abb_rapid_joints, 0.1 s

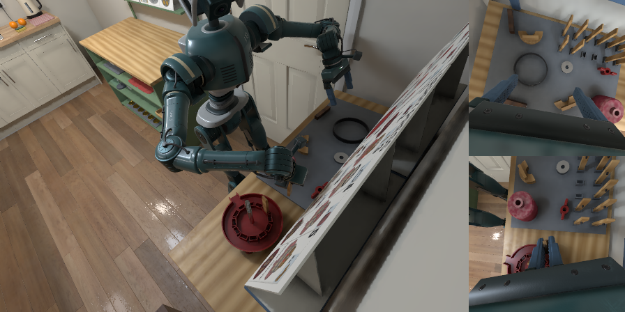R joints 81 47 -75 77 107 -91 -75, 521 -233 1053, -11 41 -91, 97 26 0, 9. L joints 65 50 -57 123 60 -98 60, 462 200 1064, 42 -1 -91, -3 -100 0, 110. Torso joints 461. Base. Camera 758 -596 1701, -52 38 -76, 73 67 -16
T_ROB_R: MoveAbsJ [81.3,47.4,-75.0,77.3,106.7,-90.6,-74.5], vmax, fine, tool0;
T_ROB_R: g_MoveTo 9.0;
T_ROB_L: MoveAbsJ [64.6,50.2,-56.9,123.1,60.4,-97.7,59.8], vmax, fine, tool0;
T_ROB_L: g_MoveTo 110.0;
Set_torso [460.7];
Set_base [0.0,0.0,0.0];

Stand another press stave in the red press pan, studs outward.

T_ROB_R: MoveAbsJ [81.3,47.3,-74.8,74.0,106.9,-95.6,-85.7], vmax, fine, tool0;
T_ROB_R: g_MoveTo 0.0;
Set_base [0.0,0.1,0.0];
